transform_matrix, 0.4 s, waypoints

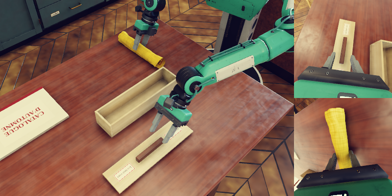R 527 -235 28, 43 -9 -90, -88 18 -44, 40. L 897 118 83, 56 -12 -82, -21 -98 0, 50. Camera 1382 396 922, -53 -36 -76, -57 82 1
right matrix: -0.204 -0.878 0.433 0.527 -0.979 0.182 -0.091 -0.235 0.001 -0.442 -0.897 0.028; gripper: 0.040
left matrix: 0.800 -0.207 0.564 0.897 -0.169 -0.978 -0.120 0.118 0.576 0.000 -0.817 0.083; gripper: 0.050

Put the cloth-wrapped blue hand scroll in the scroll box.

right matrix: -0.203 -0.926 0.319 0.530 -0.979 0.190 -0.071 -0.236 0.005 -0.327 -0.945 0.047; gripper: 0.036
left matrix: 0.799 -0.207 0.564 0.896 -0.169 -0.978 -0.120 0.118 0.576 0.001 -0.817 0.083
